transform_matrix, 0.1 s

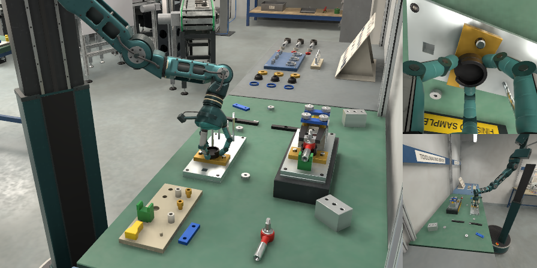R 371 345 51, 2 2 -100, -43 90 1, 39, tips 0 -27 152, 24 14 152, -24 14 152. Base. Camera 1386 -347 699, -76 49 -43, 55 84 -2
matrix: -0.903 -0.428 0.017 0.371 -0.428 0.904 0.015 0.345 -0.022 0.007 -1.000 0.051; gripper: 0.039; thumb: 0.000 -0.027 0.152; index: 0.024 0.014 0.152; middle: -0.024 0.014 0.152
base: 0.000 0.000 0.000

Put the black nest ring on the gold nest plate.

matrix: -0.903 -0.429 0.017 0.371 -0.428 0.903 0.016 0.345 -0.022 0.007 -1.000 0.049; gripper: 0.024; thumb: 0.000 -0.012 0.145; index: 0.003 0.003 0.141; middle: -0.004 0.003 0.141
